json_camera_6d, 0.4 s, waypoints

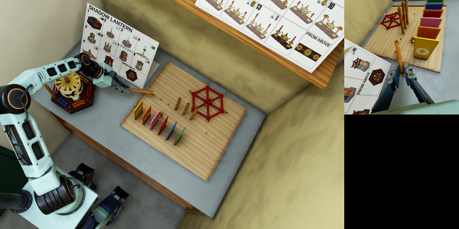R -236 -133 1287, 52 30 80, -1 94 -35, 15. Base. Camera 1321, 12 -33 -93
{"arm": {"position": [-0.236, -0.133, 1.287], "rotation": [0.852, -0.171, -0.495, -0.013, 0.938, -0.346], "gripper": 0.015}, "base": [0.000, 0.000, 0.000]}

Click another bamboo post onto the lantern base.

{"arm": {"position": [-0.326, -0.188, 1.252], "rotation": [0.998, 0.004, -0.069, -0.028, 0.937, -0.348], "gripper": 0.000}, "base": [0.000, 0.000, 0.000]}
